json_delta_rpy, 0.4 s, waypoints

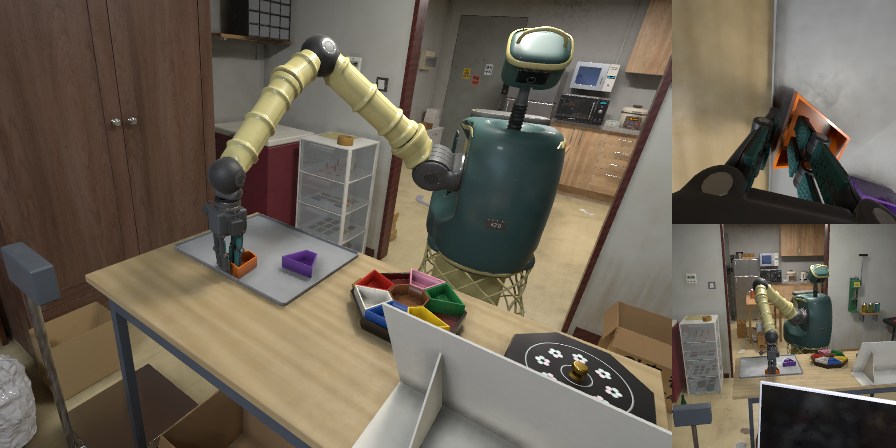R 624 -682 43, 0 0 -100, -86 51 0, 22. Camera 1409 -195 565, -88 -23 -40, -29 95 9

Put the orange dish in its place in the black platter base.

{"arm": {"position": {"x": 0.2, "y": -0.7, "z": 0.3}, "grip": 0.00}}
